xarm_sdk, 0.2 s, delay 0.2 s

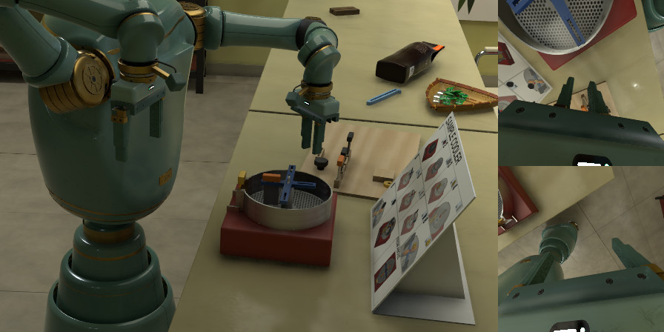R 280 -338 310, 0 0 -100, 0 -100 0, 110. L 456 127 162, 0 0 -100, -86 51 0, 27. Base. Camera 958 -1521 897, -33 84 -42, 92 39 5
right.set_servo_cartesian([279.7, -337.8, 309.7, -179.9, 0.1, 0.1])
right.set_gripper_position(850)
left.set_servo_cartesian([456.3, 126.6, 162.4, -179.8, -0.1, -120.8])
left.set_gripper_position(208)
base.move(0.0, 0.0, 0.0)

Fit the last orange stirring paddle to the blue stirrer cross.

right.set_servo_cartesian([279.5, -337.6, 309.7, -179.9, 0.1, 0.1])
left.set_servo_cartesian([468.5, 180.8, 152.5, -180.1, 0.1, -104.0])
